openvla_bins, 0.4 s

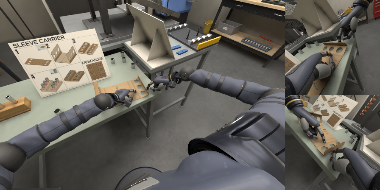R 81 -16 697, -20 69 70, -78 -54 32, 0, tips 33 78 95, 27 101 124, 6 41 64, -10 37 59, -22 37 54. L -76 40 674, 25 51 82, -25 86 -45, 0, tips 33 -78 95, 31 -117 118, 5 -40 64, -10 -38 59, -22 -37 55. Base. Camera 534, 0 -64 -77

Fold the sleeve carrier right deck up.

122 136 134 121 115 139 0 128 128 128 129 134 126 128 128 128 128 128 128 128 128 128 128 128 128 128 128 128 0 128 128 128 127 130 128 128 128 128 128 128 128 128 128 128 128 128 128
